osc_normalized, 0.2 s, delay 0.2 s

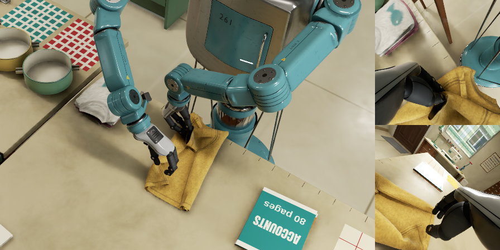R 520 19 868, 1 14 -99, 8 99 14, 26, tips 15 26 124, 21 67 125, 4 68 125. L 331 -18 810, -11 60 -79, -14 78 61, 0, tips 15 -40 125, 22 -49 125, 5 -48 125. Base. Camera 1328 477 2166, -57 -29 -77, -54 84 9

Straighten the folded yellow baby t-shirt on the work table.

[0.000, 0.000, 0.000, 0.000, 0.000, 0.000, 0.45, 0.000, 0.000, 0.000, 0.000, 0.000, 0.000, 0.000, 0.000, 0.000, -0.004, -0.006, 0.006, 0.000, 0.000, 0.000, 1.00, 0.000, 0.000, 0.000, 0.000, 0.000, 0.000, 0.000, 0.000, 0.000, 0.000, 0.000, 0.000]
